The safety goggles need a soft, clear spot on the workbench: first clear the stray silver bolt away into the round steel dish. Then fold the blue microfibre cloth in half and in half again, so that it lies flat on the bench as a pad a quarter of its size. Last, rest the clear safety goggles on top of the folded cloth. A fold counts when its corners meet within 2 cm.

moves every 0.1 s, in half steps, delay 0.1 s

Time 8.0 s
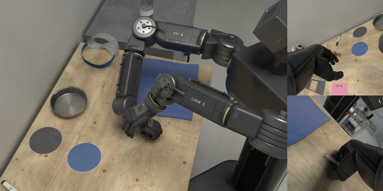C549 R507794453500600500599500484008t514522590i516547591m505537562r492534556l483533550e501719517 L495728413499600500597501524027t513481605i518442606m503441605r490441602l477439592e577674371

R503454500t500502500i500499499r500500499 L536508500502518499500e519500475
R503426500t501505499i501497498m500500498r500500498l500500498 L536508500500518500500i500498500
R496404501500504500500t500505500i500498500m500499500r500500499l499500500 L537508502500518500500t500501500
R476404511500518500500t500505500m500500501r500500501l500500501 L534510501500518500500
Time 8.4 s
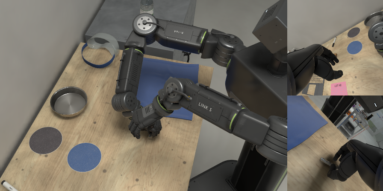C549 R507785453500600500599500484003t514525590i516543591m505537561r492534555l482533549e502715520 L501730414500600500599500512024t513479605i518443605m503442605r490442602l477440592e581674365

R453424521500532500500t500504501m500500501r500500501l500500501e516474533 L534510501500518500500
R437454529502542499500t500505500 L533510500500518500500
R431480529502546499500t500505500 L534510501500520500500
R431494529500546500500t500505500 L534510501502518499500
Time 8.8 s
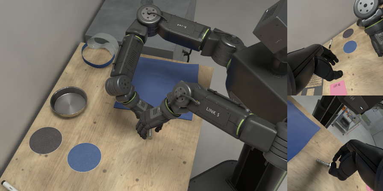C549 R500773455500600500595500469000t514529591i516542592m505537562r492534556l482533550e505712526 L506731414499600500600501502024t513479604i518442605m503442605r490442602l477440592e583674362

R434500529500548500500t500505500 L534510501502518499500
R435500528500548500500t500505500 L534510501500518500500
R438500528501548502500t500501499i500498499 L534508501500518500500
R440500527500548503500t501502498i501496498m500500498r500500498l500500498 L536510500499518498500
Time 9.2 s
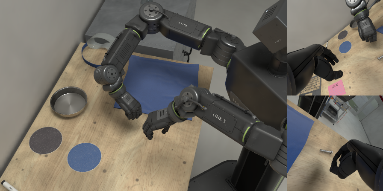C549 R488773461501600500582499443000t514533591i516543592m505537562r492534556l482533550e507714531 L511733414499600500600501491024t513479604i518442605m503442605r490442602l477440592e586676357

R440500527500548503500t501502498i501496498m500500497e511498517 L536510500500518500500
R441500526501548502500r500500497 L534510501500518500500e515508480
R441498526501546502500m500500497l501501498 L533508500500518500500e515508480
R443498524501546502500r500500498 L533508500502518499500e514508482
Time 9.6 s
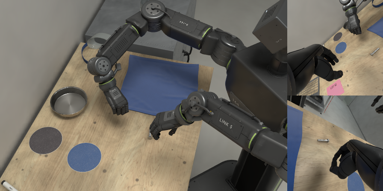C549 R475773466500600500559500420000t514533591i516542592m506537560r492534553l482533548e509713535 L518735415499600500598501479024t513479604i518442605m503442605r490442602l477440592e590678353

R441500526498548501500r500501498 L534510501502518499500
R441500526498548501500l500500499 L534510501500518500500
R441500526498548501500 L534510501500518500500
R443500524501548502500i500498498 L534510501500518500500
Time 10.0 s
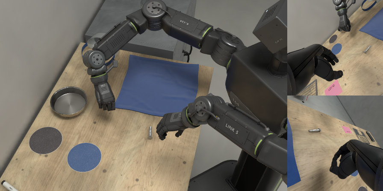C549 R464773470501600500534499406000t514533591i516542592m506537558r492534551l482534546e510714537 L523737415499600500595501468024t513479604i518442605m503442605r490442602l477440592e593680349

R443500524501548502500 L536510500502518499500
R443500524501548502500t500502498 L536510500500518500500
R441498526500548503500t500502499 L536510500500518500500
R440498527500548503500 L535510503500520500500
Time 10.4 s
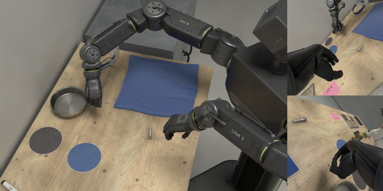C549 R454774475501600500505500400000t514533590i516542591m506537558r492535551l482534546e510715537 L529739415499600500591501458024t513479604i518442605m503442605r490442602l477440592e596682346

R440498527500548503500i501499499 L535510503500520500500
R437500527501548502500 L537510502499518498500
R437500527501548502500t501502499 L536510500499518498500
R434500526501548502500i500498499 L536512500502518499500
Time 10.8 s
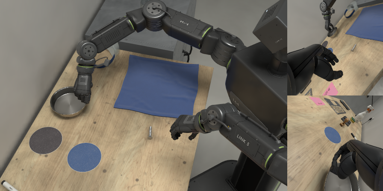C549 R442774480500600500476500403000t514533590i517543591m506537558r492535551l482534546e510715536 L534741416499600500585500448024t513479604i518442605m503442605r490442602l477440592e599685343

R433500527501548502500 L536512500502518499500e515512486
R429498530500548503500 L537512502500518500500
R434498529500544503500 L534510501500516500500
R456498519500530503500 L524506501500512500500
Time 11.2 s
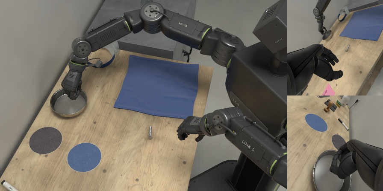C549 R431774484500600500452500412000t515533590i517543591m506537558r492535551l482534546e508715533 L539743416500600500580500440024t513479604i518442605m503442605r490442602l477440592e601686341

R481498508
hold
hold
hold
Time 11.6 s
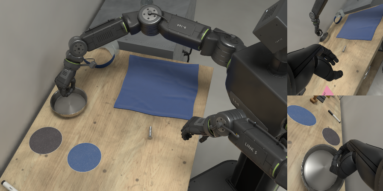C549 R425774487500600500441499419000t515533590i517543591m506537558r492535551l482534546e506716530 L542744416500600500576500436024t513479604i518442605m503442605r490442602l477440592e602687340

Rt500501499
hold
R506496498 L506498498
hold
R506496498
hold
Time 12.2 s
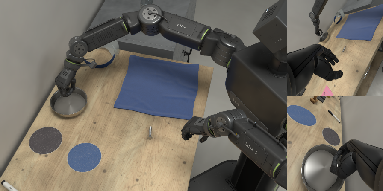C549 R425774487499600500441499419000t514533590i517542591m506537558r492535551l482534546e507716531 L542744416500600500577500436024t513479604i518442605m503442605r490442602l477440592e602687340

hold
hold
R527498489500484500500t500500499i500500499
R550500479500468500500t500495501i499507501m500500502r500500502l500500501
R567500473500456500500t499488502i498515501m500500504r500500503l500499503
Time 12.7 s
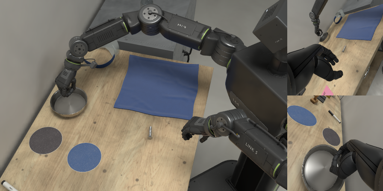C549 R428774486499600500445500416000t514532590i516543591m506537558r492535551l482534546e507716532 L542744416500600500577500436024t513479604i518442605m503442605r490442602l477440592e602687340

R571500470500452500500t500487502i498516501m500500504l500499504
R569500471500452500500l501499502
R568500470500450497500t500496499r500500502l500500501
R566500471500450497500
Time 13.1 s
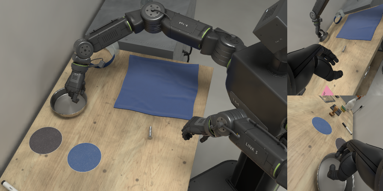C549 R439775481499600500471500404015t514520592i514559592m506537562r492534554l482532550e510717536 L542743416500600500577500436024t513479604i518442605m503442605r490442602l477440592e602687340

R565500472500450497500
R563500473500452500500r500499501
R563500473500452500500e496498495
R565500472499452498500e495498494
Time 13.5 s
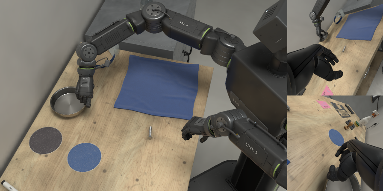C549 R450775476499600500500500400016t514520591i514559592m506537562r492534556l482533550e510717537 L542744416500600500577500436024t513479604i518442605m503442605r490442602l477440592e602687340

R563500473499452498500e497494492
R563500473499452498500
R563502473502452499500
R563500473502452499500
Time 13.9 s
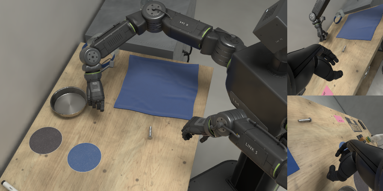C549 R459775472499600500525500403016t514519590i514559592m506537562r492533556l482533550e510717536 L542744416500600500576500436024t513479604i518442605m503442605r490442602l477440592e602688340

R563502473502452499500
R563500473499452498500
R565502472499452498500
R565500472500452500500
